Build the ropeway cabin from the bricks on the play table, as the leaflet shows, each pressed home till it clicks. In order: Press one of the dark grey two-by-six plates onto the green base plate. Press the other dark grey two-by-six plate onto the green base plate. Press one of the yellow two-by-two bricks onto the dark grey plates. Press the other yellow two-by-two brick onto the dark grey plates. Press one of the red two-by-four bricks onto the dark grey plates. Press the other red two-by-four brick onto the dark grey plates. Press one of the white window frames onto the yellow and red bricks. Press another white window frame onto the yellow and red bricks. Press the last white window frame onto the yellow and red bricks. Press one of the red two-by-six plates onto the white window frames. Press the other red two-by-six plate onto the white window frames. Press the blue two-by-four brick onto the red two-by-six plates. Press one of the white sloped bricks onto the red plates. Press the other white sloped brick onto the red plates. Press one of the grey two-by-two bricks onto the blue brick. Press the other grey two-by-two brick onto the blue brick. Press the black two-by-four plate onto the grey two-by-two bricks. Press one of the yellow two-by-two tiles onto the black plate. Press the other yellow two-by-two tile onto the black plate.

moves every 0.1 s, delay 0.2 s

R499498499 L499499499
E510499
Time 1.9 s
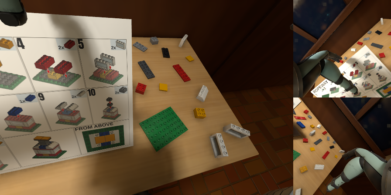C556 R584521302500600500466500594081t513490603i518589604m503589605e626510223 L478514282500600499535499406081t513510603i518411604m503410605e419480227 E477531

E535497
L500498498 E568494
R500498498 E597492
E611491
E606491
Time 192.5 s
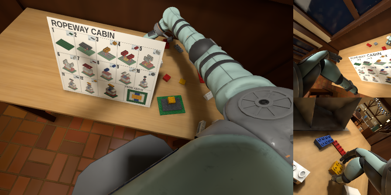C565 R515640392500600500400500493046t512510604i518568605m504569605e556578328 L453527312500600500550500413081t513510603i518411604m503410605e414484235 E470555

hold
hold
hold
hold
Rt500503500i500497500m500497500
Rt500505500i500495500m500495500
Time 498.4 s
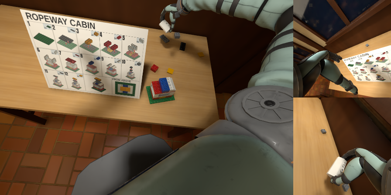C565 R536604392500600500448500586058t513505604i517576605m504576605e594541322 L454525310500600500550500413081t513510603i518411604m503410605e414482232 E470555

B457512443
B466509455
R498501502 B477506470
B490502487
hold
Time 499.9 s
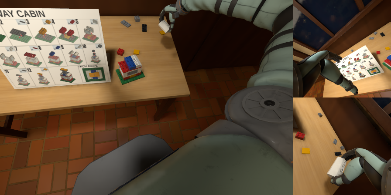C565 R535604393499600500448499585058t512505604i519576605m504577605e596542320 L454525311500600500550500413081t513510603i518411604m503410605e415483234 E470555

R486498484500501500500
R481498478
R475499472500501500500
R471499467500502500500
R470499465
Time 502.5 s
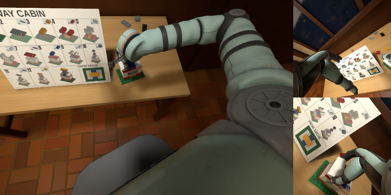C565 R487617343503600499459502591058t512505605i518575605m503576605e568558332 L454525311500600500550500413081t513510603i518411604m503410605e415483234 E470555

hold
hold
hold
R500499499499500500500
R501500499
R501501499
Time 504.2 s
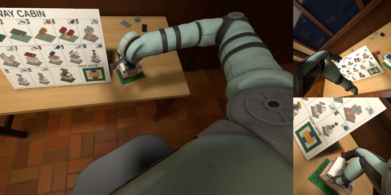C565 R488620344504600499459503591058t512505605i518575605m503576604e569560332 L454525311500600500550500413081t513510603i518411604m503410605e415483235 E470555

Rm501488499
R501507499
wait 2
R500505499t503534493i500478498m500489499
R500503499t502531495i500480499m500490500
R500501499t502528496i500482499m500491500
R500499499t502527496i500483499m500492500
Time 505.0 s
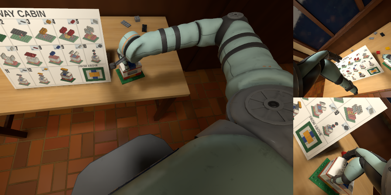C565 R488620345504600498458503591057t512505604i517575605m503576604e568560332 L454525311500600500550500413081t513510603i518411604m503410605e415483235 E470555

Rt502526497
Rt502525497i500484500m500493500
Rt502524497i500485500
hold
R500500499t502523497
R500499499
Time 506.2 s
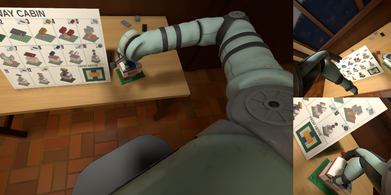C565 R488620344504600498457504590058t512505604i518575605m503576605e569560331 L454525311500600500550500413081t513510603i518411604m503410605e415483234 E470555

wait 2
R501499498501500501500
R501500498502500501500
R500501499
R500501499
R500501499
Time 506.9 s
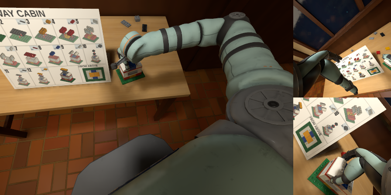C565 R488620344503600500457502590058t512505605i518575605m503576605e570560331 L454525311500600500550500413081t513510603i518411604m503410605e415483234 E470555

R500502499
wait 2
R499503499t503533494i499479498m501490499
R499504499t504538491i499475497m501488498
R500505499t504539491m501488498
R500506499
R500507499
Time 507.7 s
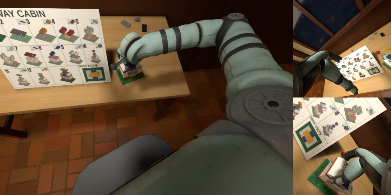C565 R488621345503600500457501590057t512505604i517575605m504575605e569561332 L454525311500600500550500413081t513510603i518411604m503410605e415483235 E470555

R500508499
R500509499
R499509499
R500508499
R500509499
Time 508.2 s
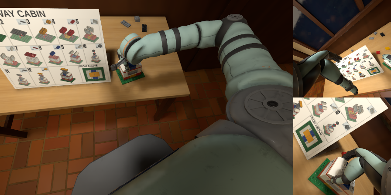C565 R488622345503600500457501590057t512505604i517574605m504575605e569562332 L454525311500600500550500413081t513510603i518411604m503410605e415483235 E470555

hold
hold
R500507499t503530495i500481498m500491499
R500505499t501510500i500494500m500497500
R500503499t500499500i500501500m500501500e498498501
R500502498t500499500i500502500
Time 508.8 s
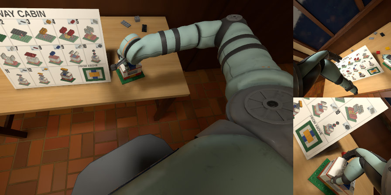C565 R487622345503600500457501590057t512505604i517574605m504575604e569562332 L454525312500600500550500413081t513510603i518411604m503410605e415483236 E470555

Rt500499500i500502500m500502500
R501498498t500499500i500502500m500503500
Rt501495500i500505500m500506500
R500498498t501490500i500510500m500510501
Rt501489499i500510500m500511501
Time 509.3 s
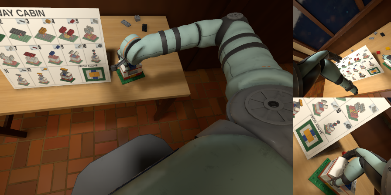C565 R488622344504600500457502590063t511501604i517577605m504577604e569560331 L454524311500600500550500413081t513510603i518411604m503410605e415483234 E470555

Ri500507499
Ri500502500m500502500
Rt500499500
R500499499
Rt500501500
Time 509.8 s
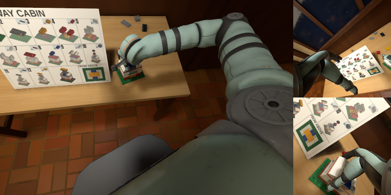C565 R488622344504600500457502590081t512490603i517588605m503589606e569561331 L454525311500600500550500413081t513510603i518411604m503410605e415483234 E470555

hold
hold
R500494499
R501488500
R503480502500501501500
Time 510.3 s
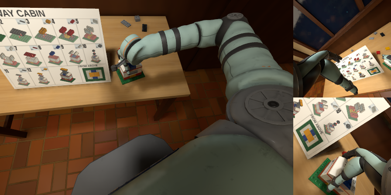C565 R488622344504600500457502590081t512490603i517588604m503588605e569561331 L454525311500600500550500413081t513510603i518411604m503410605e415483234 E470555

R505473504500501502500
R509471508501501502500
R515474514501502501500
R522483521500504501500
R528491527500505501500
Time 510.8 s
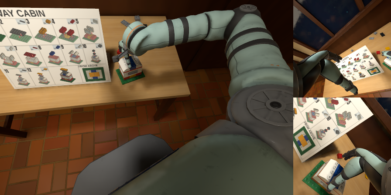C565 R491612347501600500458500591081t512491603i517588604m503588605e573554331 L454525311500600500550500413081t513510603i518411604m503410605e415483234 E470555

R531495530500505500500
R532497532500505500500
R532497533500505500500
R533496533501505500500
R533497532501506500500
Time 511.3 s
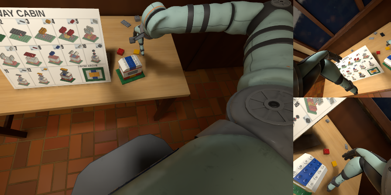C565 R506607362500600500466500594081t512491603i517588604m503588605e586548327 L454525311500600500550500413081t513510603i518411604m503410605e415483234 E470555

R532498532500506499500
R532497532500506499500e506494496
R531497531501505500500
R528498528501504500500
R524499523501504500500
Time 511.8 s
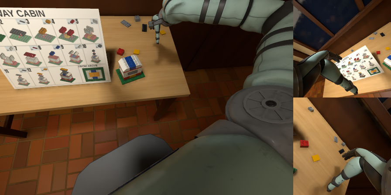C565 R524606381500600499476501597081t512491603i517588604m503588605e593544323 L454525311500600500550500413081t513510603i518411604m503410605e415483234 E470555

R517498516501503500500
R510498509
R504498503
R501497500500501500500
hold
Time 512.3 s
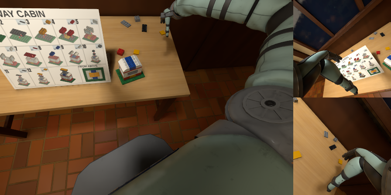C565 R535607392500600500482500598081t512491603i517588604m503588605e594544322 L454525311500600500550500413081t513510603i518411604m503410605e415483234 E470555

R499498498
hold
B501499501
B507496506
B519489515
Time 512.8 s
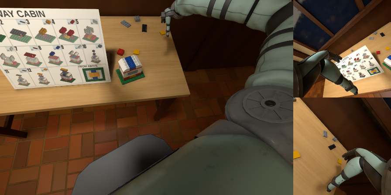C565 R535606393500600500482500598081t512491603i517588604m503588605e594544322 L454525311500600500550500413081t513510603i518411604m503410605e415483234 E470555

B532481524
B542476531
B547474535
B545475534
B539478529
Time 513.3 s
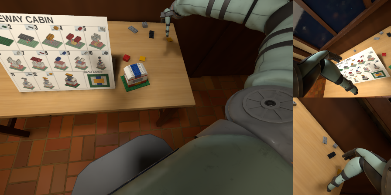C565 R535606394500600500482500598081t512491603i517588604m503588605e593544324 L453525312500600500550500413081t513510603i518411604m503410605e414484237 E470555

B529484522
B515491512
hold
R501495496501500500500
hold
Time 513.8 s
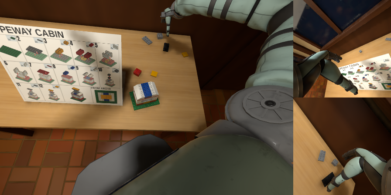C565 R536607391500600499482501598081t512491603i517588604m503588605e595543319 L454525310500600499550499413081t513510603i518411604m503410605e415482231 E470555

R499501501
hold
hold
hold
hold
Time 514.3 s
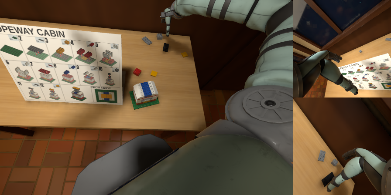C565 R535607393500600500482500598081t512491603i517588604m503588605e594544322 L454525311500600500550500413081t513510603i518411604m503410605e415483234 E470555

hold
Rt500501501i500499501
R500502503t500507501i500491501m500494500
R500506506t500512501i500485501m500489500
R500511511i500488500m500488500
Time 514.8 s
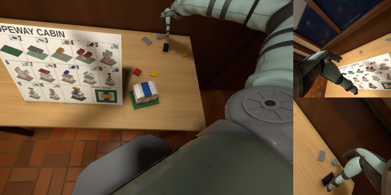C565 R535606393500600500482500598081t512491603i517588604m503588605e594544322 L454525311500600500550500413081t513510603i518411604m503410605e415483235 E470555

R501516517t500509501i500490500m500488500
R502522523t500505499i500496500m500489500
R503527528t500503498i500495500m500495500
R502529530t500506499m500496500
R501528529i500494499m500496499
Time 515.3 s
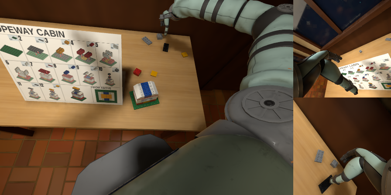C565 R536615401500600499482501598055t513505606i517572606m504572605e588550325 L454525311500600500550500413081t513510603i518411604m503410605e415483234 E470555

R500525525t500501500i500499500m500498500
R499520520t500503500i500498500m500498500
R499513513t500501500i500501500m500501500
R499508507
hold
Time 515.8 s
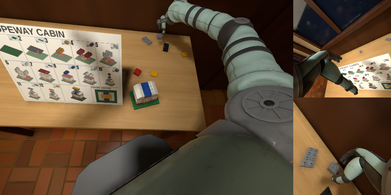C565 R537630416500600499482501598046t513509605i517567605m504568605e572563330 L454525311500600500550500413081t513510603i518411604m503410605e415483234 E470555

R500500500
Rm499504500
Rm499505500
R500499500500500500500t500502500i500498500m500502500
R501501500502500500500t500504500i500497500m500499500
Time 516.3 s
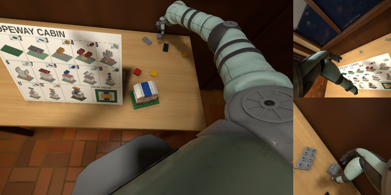C565 R536632419500600501482499598043t513511605i517568605m504565605e568566331 L454525311500600500550500413081t513510603i518411604m503410605e415483235 E470555

R501502499505501501500t501510499i500494500m500498500
R501502498506501501500t500501500i500499500m500502500
R501502497506500501500m500503500
R501502496m500504500
R500503497m499503500
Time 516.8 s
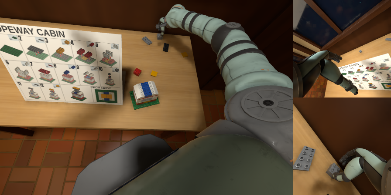C565 R537634419499600508483492598034t513517604i517563605m504563605e571566329 L454525311500600500550500413081t513510603i518411604m503410605e415483234 E470555

R498504498m500501500
R499503499
hold
hold
hold
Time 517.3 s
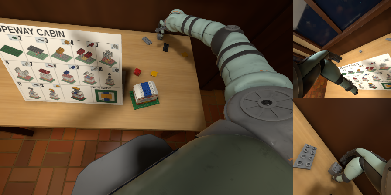C565 R537637419498599511483489598040t513513605i517565605m504566605e571568329 L454525311500600500550500413081t513510603i518411604m503410605e415483234 E470555

R500500497m499500501
R500502497
R499504497
R499504497
R500503497m500500499
R500502497
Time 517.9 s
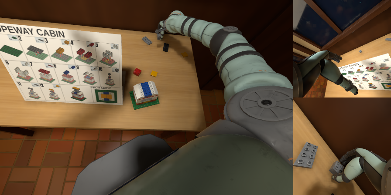C565 R537639419498599511483489598040t513513605i517565605m503566606e570569329 L454525311500600500550500413081t513510603i518411604m503410605e415483234 E470555

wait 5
R499497498
hold
hold
hold
Rt500505500i500495500m500495500
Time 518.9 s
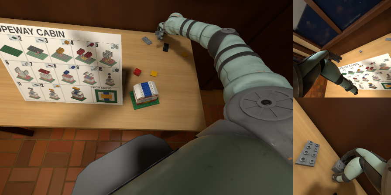C565 R536640418498599511483489598040t513513605i517565605m503566605e570570329 L454525311500600500550500413081t513510603i518411604m503410605e415483234 E470555

hold
Rt500505500
Rt500505500i500496500m500496500
Rt500504500i500496500m500496500
Rt500499500i500501500m500496500
Rt500506499i500498500m501499500
Rt501513497i500494499m501498499
